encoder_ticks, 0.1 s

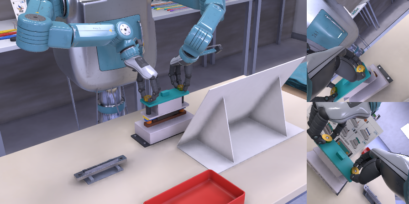R joints 92 33 -104 127 42 -78 92, 418 -73 160, 0 0 -100, 98 19 0, 23, tips 16 26 124, 24 64 125, 7 64 125. L joints 91 10 -101 67 122 -99 -123, 417 68 160, 0 0 -100, 100 0 0, 23, tips 15 -26 124, 24 -64 125, 7 -65 125. Torso joints 381. Base. Camera 1396 -706 713, -75 50 -44, 57 82 -3
3099,2419,862,3489,2521,1162,3096,23,16,26,124,24,64,125,7,64,125,3087,2164,903,2811,3440,918,644,23,15,-26,124,24,-64,125,7,-65,125,381,0,0,2048

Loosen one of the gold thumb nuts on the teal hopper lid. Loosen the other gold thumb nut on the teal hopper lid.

3137,2504,826,3466,2594,1434,2757,8,16,40,120,23,57,123,6,57,123,3080,2261,921,2896,3482,1070,885,8,16,-39,121,23,-58,123,6,-58,122,380,0,0,2048
